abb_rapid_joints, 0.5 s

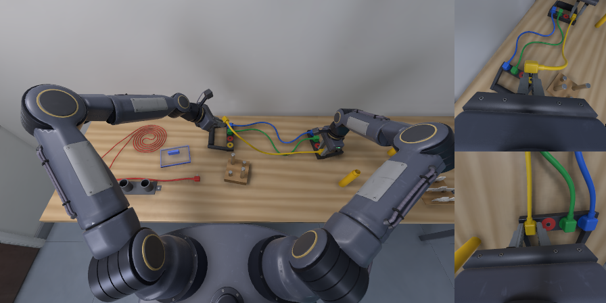R joints 40 58 23 68 -47 56 -97, 541 -443 41, 0 0 -100, 99 10 0, 26. L joints 19 51 33 93 -9 23 -61, 576 32 187, 29 -64 -71, -91 -42 0, 6. Torso joints 584. Base. Camera 44 0 785, 55 1 -84, 1 -100 0
T_ROB_R: MoveAbsJ [39.7,57.9,23.1,67.7,-46.8,55.7,-97.4], vmax, fine, tool0;
T_ROB_R: g_MoveTo 26.2;
T_ROB_L: MoveAbsJ [18.5,50.7,32.8,92.8,-9.1,23.1,-61.1], vmax, fine, tool0;
T_ROB_L: g_MoveTo 6.3;
Set_torso [583.9];
Set_base [0.0,0.0,0.0];

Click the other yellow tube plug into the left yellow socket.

T_ROB_R: MoveAbsJ [39.7,57.6,23.2,67.8,-46.6,56.0,-97.5], vmax, fine, tool0;
T_ROB_R: g_MoveTo 33.7;
T_ROB_L: MoveAbsJ [18.6,50.8,32.9,92.8,-9.1,23.1,-61.1], vmax, fine, tool0;
T_ROB_L: g_MoveTo 0.3;
Set_base [-0.1,0.0,0.0];
